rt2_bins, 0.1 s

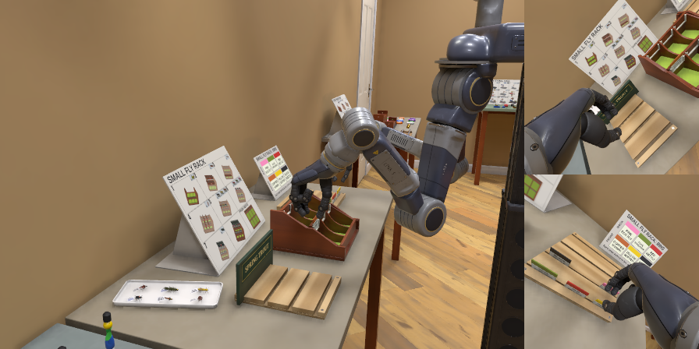R 474 -337 97, 8 1 -100, 100 2 8, 16, tips 15 31 124, 23 62 126, 6 62 126, -10 40 66, -21 39 60. L 376 392 220, 0 0 -100, -97 24 0, 24, tips 15 -27 124, 23 -66 126, 7 -66 125, -10 -40 66, -22 -39 59. Base. Camera 112 1344 576, 37 -89 -26, -93 -38 0

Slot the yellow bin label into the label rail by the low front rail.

0 128 123 121 128 128 128 212 128 128 128 128 128 128 128 128 128 128 128 128 128 128 128 128 128 128 128 128 128 191 128 128 128 128 128 128 128 128 128 128 128 128 128 128 128 128 128 128
